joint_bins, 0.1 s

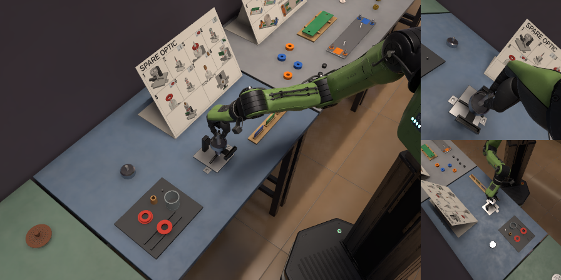R joints 5 30 110 -94 57, 469 -382 140, 0 0 -100, 59 -81 0, 2, tips 14 33 125, 16 56 126, 7 45 70, -10 41 62. Torso joints 845. Base. Camera 770 363 1157, -21 -57 -79, -94 35 0

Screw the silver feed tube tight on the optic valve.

128 128 128 128 128 0 125 114 132 126 141 133 128 128 128 128 128 128 128 128 128 128
